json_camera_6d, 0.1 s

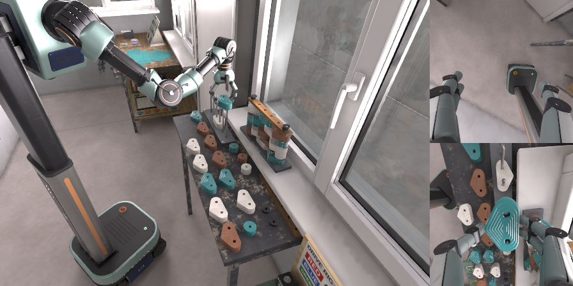R 40 -196 1147, 0 78 62, 95 -19 24, 52, tips 0 -35 145, 12 34 147, -12 34 146. L -619 -407 1483, 0 78 62, 78 39 -49, 126, tips 0 75 145, 12 -74 147, -12 -74 147. Base. Camera 782, 0 -78 -62
{"right": {"position": [0.040, -0.196, 1.147], "rotation": [-0.304, -0.590, 0.748, 0.953, -0.192, 0.236], "gripper": 0.052, "thumb": [0.000, -0.035, 0.145], "index": [0.012, 0.034, 0.147], "middle": [-0.012, 0.034, 0.146]}, "left": {"position": [-0.619, -0.407, 1.483], "rotation": [0.622, -0.489, 0.611, 0.783, 0.387, -0.488], "gripper": 0.126, "thumb": [0.000, 0.075, 0.145], "index": [0.012, -0.074, 0.147], "middle": [-0.012, -0.074, 0.147]}, "base": [0.000, 0.000, 0.000]}

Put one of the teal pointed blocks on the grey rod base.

{"right": {"position": [0.040, -0.193, 1.150], "rotation": [-0.304, -0.590, 0.748, 0.953, -0.192, 0.235], "gripper": 0.038, "thumb": [0.000, -0.012, 0.139], "index": [0.012, 0.016, 0.143], "middle": [-0.012, 0.017, 0.142]}, "left": {"position": [-0.619, -0.407, 1.483], "rotation": [0.622, -0.489, 0.611, 0.783, 0.387, -0.488], "gripper": 0.126, "thumb": [0.000, 0.075, 0.145], "index": [0.012, -0.074, 0.147], "middle": [-0.012, -0.074, 0.147]}, "base": [0.000, 0.000, 0.000]}
